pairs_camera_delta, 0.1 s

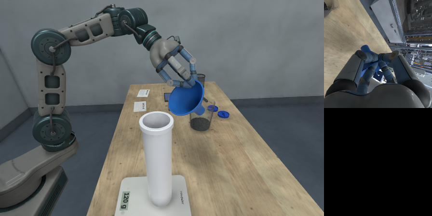R 89 -83 529, 69 73 0, -12 11 -99, 2, tips 0 -10 156, 10 0 156, 0 11 156, -10 0 156. Camera 1421, -3 -87 -50

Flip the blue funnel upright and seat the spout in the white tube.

position x=-7 y=-24 z=-21 rotation rx=-7.0 ry=-6.7 rz=-2.0 grip=-2 thumb thumb_x=+0 thumb_y=+20 thumb_z=-13 index index_x=-32 index_y=+0 index_z=-25 middle middle_x=+0 middle_y=-32 middle_z=-24 ring ring_x=+31 ring_y=+0 ring_z=-24
